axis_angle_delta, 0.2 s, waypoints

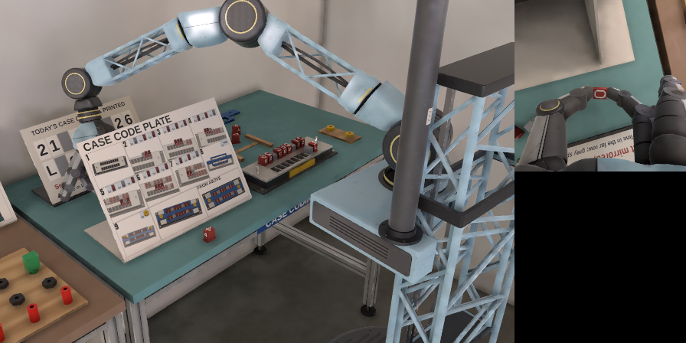R 666 516 73, -36 8 -93, 22 98 0, 18, tips 0 -23 176, 30 108 170, 0 19 178, -30 108 170. Base. Camera -608 1047 830, 67 -56 -48, -64 -77 0

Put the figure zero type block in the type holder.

position: 1.6 -5.3 0.9; rotation: -0.40 0.44 0.80 0.6; gripper: 0.4; thumb: 0.0 1.0 -0.3; index: 0.0 0.0 0.0; middle: 0.0 -1.7 -0.6; ring: 0.0 -0.6 0.3
base: 0.0 0.0 0.0
